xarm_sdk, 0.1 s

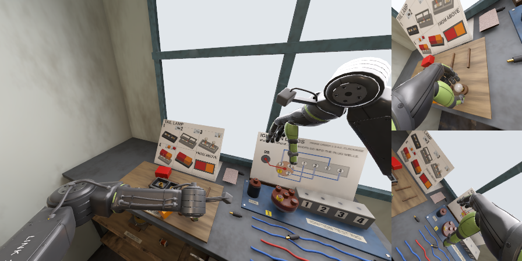R 455 -263 344, 0 0 -100, 100 0 0, 96, tips 15 -12 123, 21 106 124, 4 106 125, -13 107 122, -28 104 102. L 457 -3 52, 0 0 -100, -99 -10 0, 36, tips 15 -21 124, 21 -73 125, 4 -73 125, -12 -73 122, -27 -75 109. Base. Camera 115 -3 556, 91 -1 -41, -1 -100 0
right.set_servo_cartesian([454.7, -262.9, 344.0, -179.9, -0.1, 90.0])
right.set_gripper_position(850)
right.move_thumb(14.9, -11.9, 123.1)
right.move_index(21.1, 105.6, 124.2)
right.move_middle(3.9, 106.2, 125.3)
right.move_ring(-12.6, 106.7, 121.6)
right.move_little(-28.2, 104.3, 102.2)
left.set_servo_cartesian([457.1, -2.7, 52.4, 179.9, -0.1, -84.1])
left.set_gripper_position(322)
left.move_thumb(15.0, -21.3, 124.1)
left.move_index(21.2, -72.6, 125.3)
left.move_middle(4.0, -72.7, 125.2)
left.move_ring(-12.5, -73.4, 121.8)
left.move_little(-27.2, -75.4, 109.1)
base.move(0.0, 0.0, 0.0)

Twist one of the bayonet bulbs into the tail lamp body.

right.set_servo_cartesian([454.6, -262.8, 344.1, -179.9, -0.1, 90.0])
left.set_servo_cartesian([457.2, -2.4, 52.8, 179.9, -0.1, -84.1])
left.set_gripper_position(303)
left.move_thumb(15.1, -23.2, 124.1)
left.move_index(21.1, -70.1, 125.3)
left.move_middle(4.0, -70.2, 125.2)
left.move_ring(-12.5, -70.3, 121.8)
left.move_little(-27.2, -72.8, 109.1)
base.move(-0.1, 0.0, 0.0)
